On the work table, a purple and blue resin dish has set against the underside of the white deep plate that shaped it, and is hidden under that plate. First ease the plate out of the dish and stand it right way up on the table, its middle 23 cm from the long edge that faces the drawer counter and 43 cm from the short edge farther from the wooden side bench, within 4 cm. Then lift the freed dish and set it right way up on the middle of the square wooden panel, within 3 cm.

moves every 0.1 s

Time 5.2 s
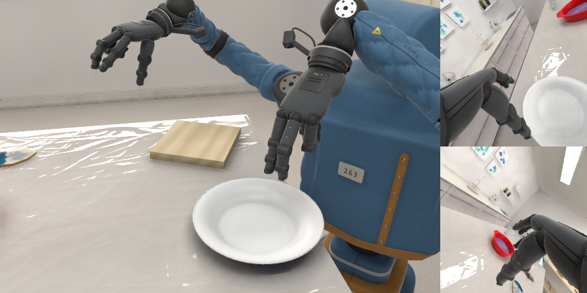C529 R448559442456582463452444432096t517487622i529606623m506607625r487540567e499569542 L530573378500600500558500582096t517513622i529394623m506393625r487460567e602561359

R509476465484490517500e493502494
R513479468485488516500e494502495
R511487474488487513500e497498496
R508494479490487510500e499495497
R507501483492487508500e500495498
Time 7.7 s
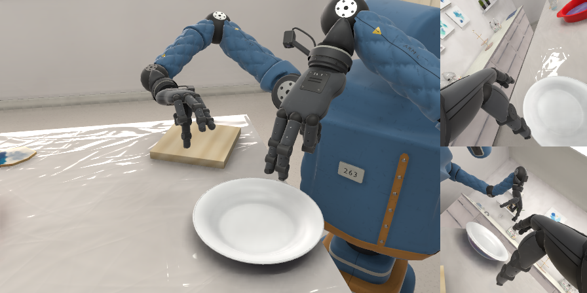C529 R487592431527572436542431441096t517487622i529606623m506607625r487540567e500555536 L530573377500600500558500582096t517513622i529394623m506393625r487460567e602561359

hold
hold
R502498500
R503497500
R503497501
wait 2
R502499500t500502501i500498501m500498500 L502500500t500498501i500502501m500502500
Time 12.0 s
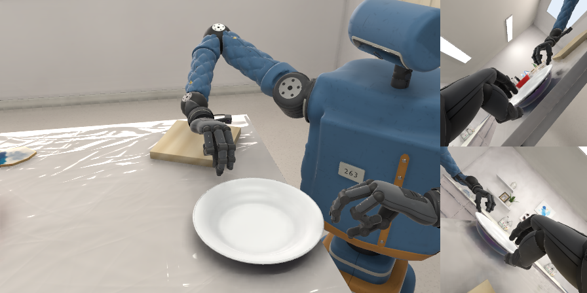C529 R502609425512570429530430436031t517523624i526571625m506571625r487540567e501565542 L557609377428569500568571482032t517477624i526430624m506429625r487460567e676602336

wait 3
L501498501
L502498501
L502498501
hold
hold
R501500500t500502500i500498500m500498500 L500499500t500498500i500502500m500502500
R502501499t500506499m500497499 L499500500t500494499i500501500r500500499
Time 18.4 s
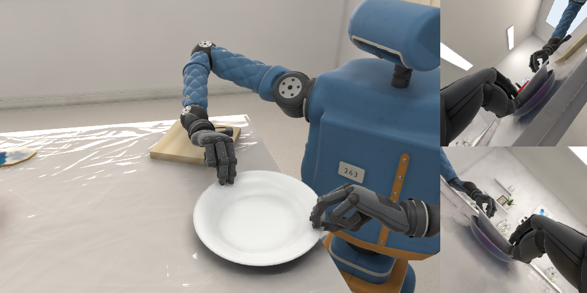C529 R503610414515565426530426440000t517541622i524557624m506556624r486543556e491577536 L546610378422563503560576477000t518459621i525442624m506445622r486457556e666609335

R501497501499500501500 L501498501498500501500
R501496501499500502500 L501497501497500501500
R501496501498500503500 L501496501497500502500
R502496501497500504500 L502495501496500502500
R503496501497500504500 L502495501496500502500
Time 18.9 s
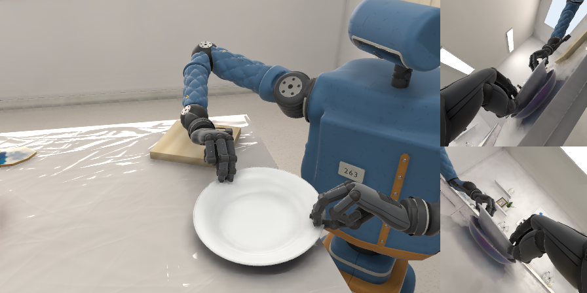C529 R503609414512562423533424444000t518541622i524558624m506554623r486543556e491578537 L546608378420560500557577473000t518459621i525442624m506446622r486457556e666610335

R503496501497500503500 L501494501496500503500
R503495502497500503500 L501495502496500503500
R503495502497500503500 L501495502496501502500t503473485i499518492m500507496
R502495501497500503500 L501495501496501502500
R502497500498499503500 L501497501497500502500
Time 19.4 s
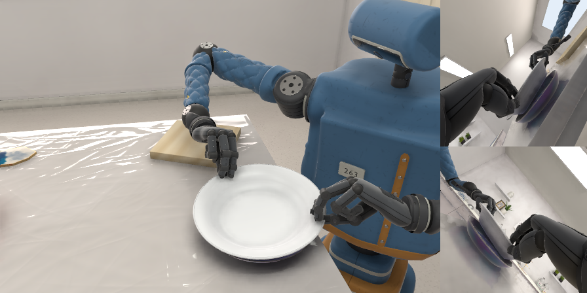C529 R503607414509558419537422449000t518541622i524558624m506553623r486543556e492578538 L546606378417555497553578468000t518459621i525442624m506447621r486457556e666611336

R501498500 L501498501
R502498500500500501500 L501498501499500500500
hold
R502499501
Ri499482492m500489493
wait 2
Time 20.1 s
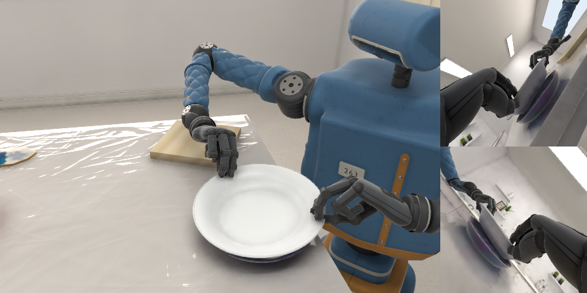C529 R503606414509557419538422449000t518541622i524557624m506553622r486543556e492579538 L546606378416554496552579467000t518459621i525442624m506447621r486457556e666611336

Re498494495 Lt502473486m500506497
Re498489494
Re498489494
Rt504531483m500490494e499489495
Re499488494
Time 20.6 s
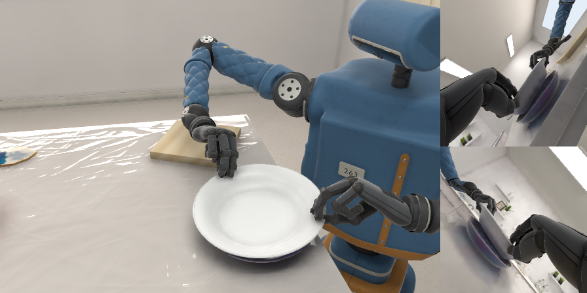C529 R503606414509557419538422449000t518541622i524557624m506553622r486543556e492573536 L546606378416554496552579467000t518459621i525442624m506446621r486457556e666611336

Re499486494
Re499485492
Re499485492 L501499501
Re499484491
hold
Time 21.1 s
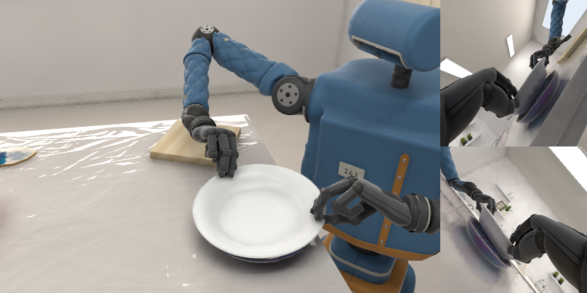C529 R503607414509557419538423449000t518541622i524558624m506553622r486543556e492564532 L546606378416554496552579467000t518459621i525442624m506447621r486457556e666611336

hold
hold
R502498500 L500498501
R502497500 L500497501
R502495501 L501496501
R503494501 L501495501
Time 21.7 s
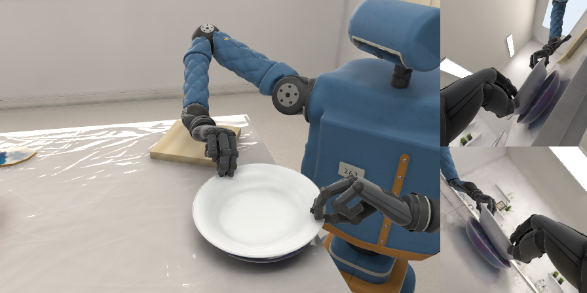C529 R503606414509557419538422449000t518541622i524557624m506553622r486543556e493563532 L545605378416554496553579467000t518459621i525442624m506447621r486457556e666611336

R503493500 L501494501
R502493500 L500493501
R501492500t503531483m500491495 L499492501m500505498
R500492500 L499492501
R500492500 L498492501
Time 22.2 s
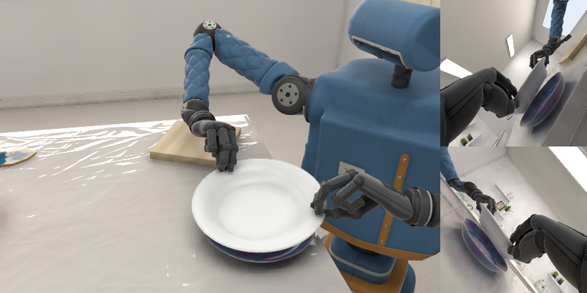C529 R503603414509557419538422449000t518541622i524558624m506553622r486543556e494561533 L545602378416554496553579467000t518459621i525442624m506447622r486457556e665608335

R498493500 L497493500
R496494499e499495496 L496494500
R495495498 L495494500
R494495498 L494496500
R493497499 L493498499
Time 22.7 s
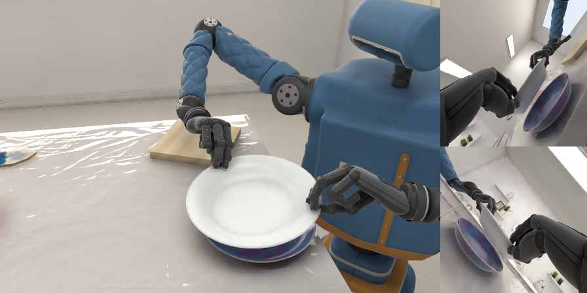C529 R499600413509557419538422449000t518541622i524558624m506553622r486543556e494559531 L542599377416554496552579467000t518459621i525442624m506447622r486457556e662606334

R493498499 L491499499
R492498498 L490499499
R492498498 L489499499
R491498498 L489499499
R489499498 L488499499
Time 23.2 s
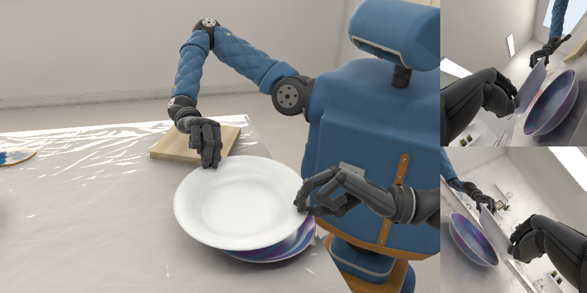C529 R494600412509557419538423449000t518541622i524558624m506553622r486543556e493559530 L536599376416554496553579467000t518459621i525442624m506447622r486457556e657606334

R488499498 L487499499
R487499497 L485499499
R487498497 L484499499
R487498497 L485498499
R487498497 L485498499
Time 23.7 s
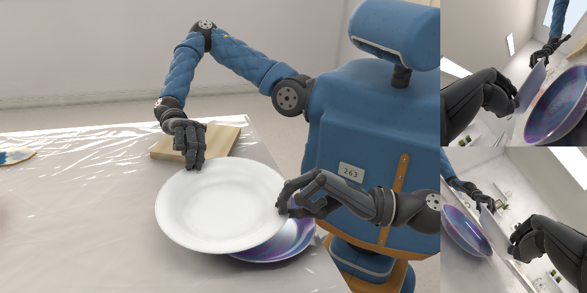C529 R485600411509557419538422449000t518541622i524557624m506553622r486543556e490560527 L528599375416555496553579467000t518459621i525442624m506447622r486457556e649606334

R486499497 L484498499
R485499497 L484498499
R484498498m500492496 L483498499t501472485i499519491m500504498
R484497497 L483498498
R483498496 L483499498
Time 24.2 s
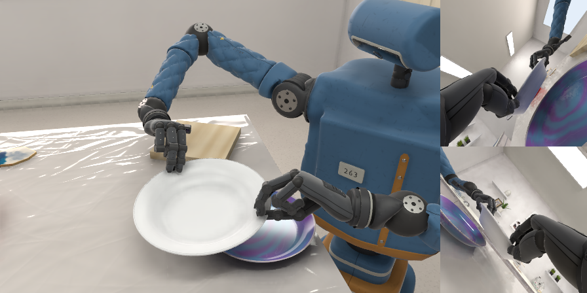C529 R475600409509557419538422449000t518541622i524558624m506553622r486543556e487561523 L518599373416555496553579467000t517459621i525442624m506447622r486457556e641605335

R483498496 L483499498
R483498497e494499487 L482499498
R483497497e494498486 L482498498
R483497497e493500485 L482498498
R483498497e493502486 L481499498
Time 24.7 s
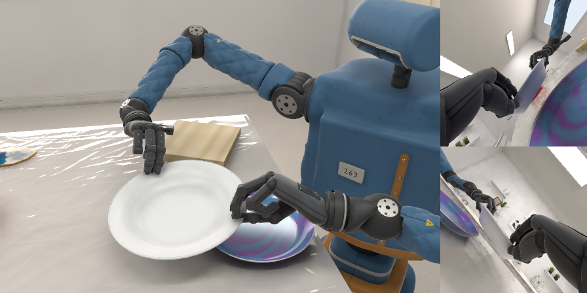C529 R465600407509557419538422450000t517541622i524558624m506553622r486543556e484561517 L508599371416554496553579467000t517459621i525442624m506446622r486457556e632603337

R483498497e493502485 L481500497
R483498496e494499484 L481499497
R483497496e494498482 L482497498
R483497496 L482497498
R483498496 L483499498
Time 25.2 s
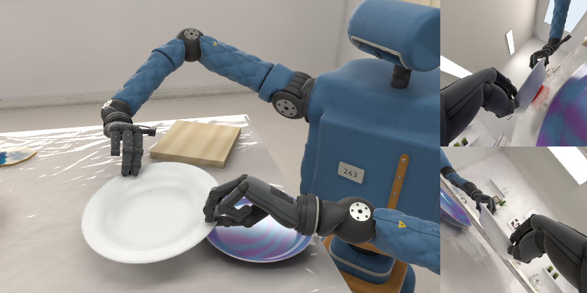C529 R454600405509557419538422449000t517541622i524558624m506553622r486543556e481562510 L497599369416555496553579468000t517459621i525442624m506446622r486457556e623601340

R483499495 L483499498
R484498495 L483499497
R485497496 L484499497
R486497497 L485499498
R486498498 L485498498
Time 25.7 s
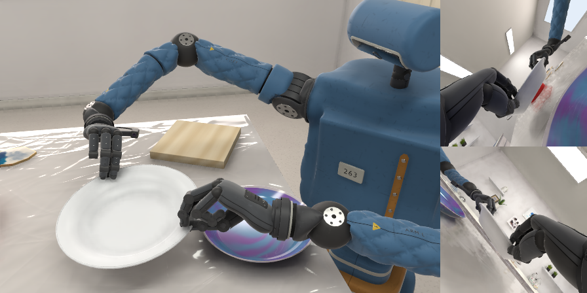C529 R444600403509557419538422449000t517541622i524558624m506553622r486543556e478563502 L487600367416554496553579467000t517459621i525442624m506446622r486457556e615599343

R486499498 L485499498
R486499497 L485501498
R487500497 L486502498
R489502497 L487503498
R489503498 L489504499
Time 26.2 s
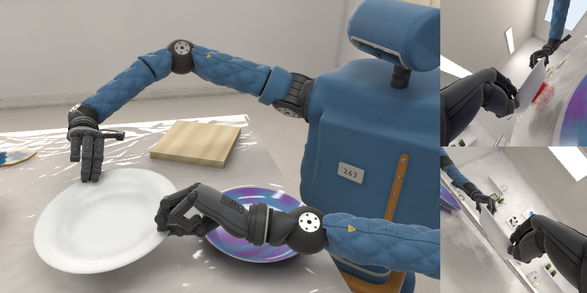C529 R435601402509557419538422449000t517541622i524558624m506553622r486543556e476566494 L478601366416554496553579467000t517459621i525442624m506446622r486457556e607597348

R490503498 L490504500
R490503498 L490505499
R491504498 L491505499
R492504498 L492505498
R493504498 L492505498
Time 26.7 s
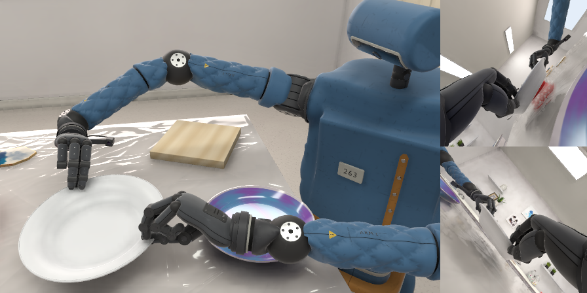C529 R429604401509557419538422450000t517541622i524558624m506554622r486543556e474571487 L471604365416554496552579467000t517459621i525441624m506446622r486457556e601597353

R495504499 L493505499
R497503499 L495504500
R498503499t503531483i498481491m500493497 L497503501
R498502499 L498502501m500504499
R499501499 L499501501
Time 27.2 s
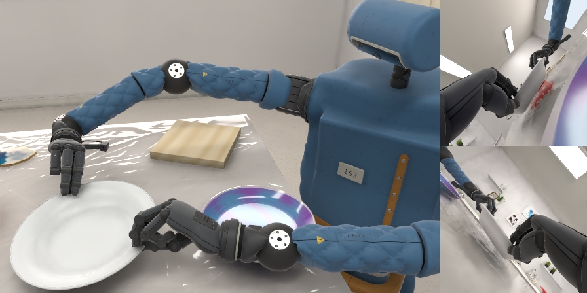C529 R425607400509557419538422449000t517541622i524558624m506554623r486543556e473575482 L468607364416554496552579467000t517459621i525441624m506446622r486457556e597598357

L501500501
R502499500 L502500501
hold
hold
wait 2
R503498501501500500500 L502499501500500499500
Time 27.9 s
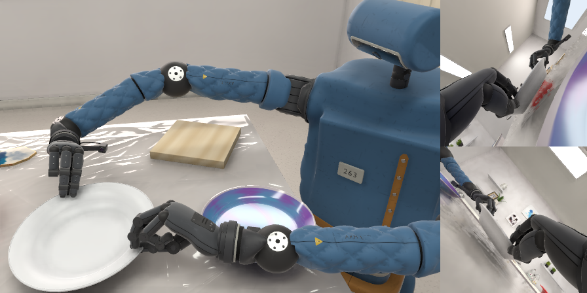C529 R425608400509557418538422449000t517541622i524558624m506554623r486543556e473576481 L467608364416554496552579467000t517459621i525441624m506446622r486457556e597598357

R503499501502500499500 L502500501501500498500
R502500501502500499500 L501500501501500498500
R502500500503500499500 L502500500501500498500
R503501500503500499500 L502502500502501498500
R503500500503500499500 L502502500502500497500
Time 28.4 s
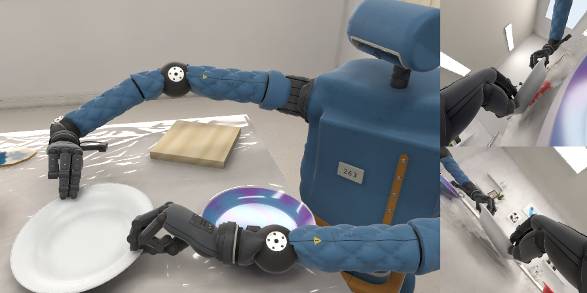C529 R425609400510560421535423447000t517541622i524558624m506554623r486543556e473576481 L467609364418557498555578470000t517459621i525441624m506446622r486457556e596597358

R503501500504500498500 L502501501503500497500
R503502500504500498500 L503502501503500497500
R504503500504500498500 L503503501503500496500
R503503500504500498500 L503504501503500496500
R502502500504499498500 L502503501502501497500t503473486m500506497
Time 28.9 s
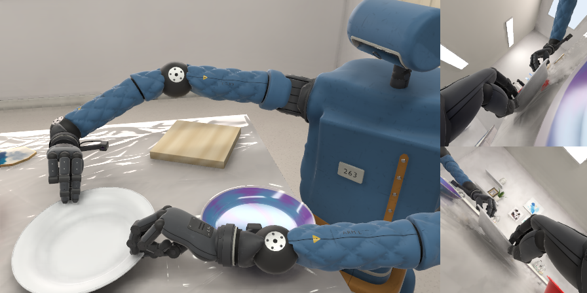C529 R425611400513564424531425442000t517541622i524557624m506555623r486543556e473576479 L468611364421561502559577476000t517459621i525442624m506444623r486457556e596594358

R502503500504499498500 L502503500502501497500
R502503500504500498500m500489495 L502503500502500497500
R502501500503500498500 L502503501502500497500m500508496
R502501500503500499500 L502503501502500497500
R502502500503500500500 L502503500
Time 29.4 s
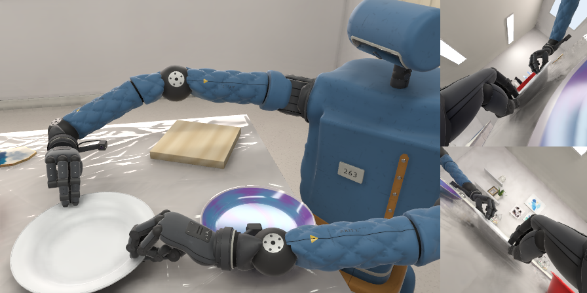C529 R425613400516567427528426439000t517541622i524557624m506557624r486543556e473578477 L467613364424564505562575479000t517459621i525442624m506443623r486457556e595592359

R502501501 L502503500
R502501501 L503503500500500499500
R503501501502500499500 Lm500510495
hold
Ri499483492m500487494
